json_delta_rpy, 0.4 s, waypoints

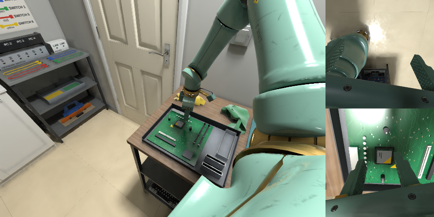R 381 -456 104, 0 0 -100, -48 88 -1, 46. L 222 520 218, 0 0 -100, 100 0 0, 110. Base. Head -43 43. Camera 125 -57 566, 53 -50 -68, -68 -73 0

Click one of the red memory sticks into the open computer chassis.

{"right": {"position": {"x": -42.4, "y": -34.2, "z": 25.4}, "rotation": {"roll": 0.2, "pitch": 0.2, "yaw": 28.4}}, "left": {"position": {"x": -0.2, "y": -0.2, "z": 0.2}}}
